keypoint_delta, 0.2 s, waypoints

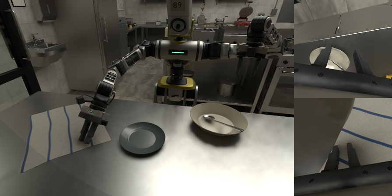R -243 436 466, -33 71 -61, -88 0 47, 20. L 457 268 720, -10 99 -14, 79 0 -61, 52. Camera 453, -1 48 88, 100 1 0

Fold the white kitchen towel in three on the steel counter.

R491480499498500501498500503 L500500499496501504503500498
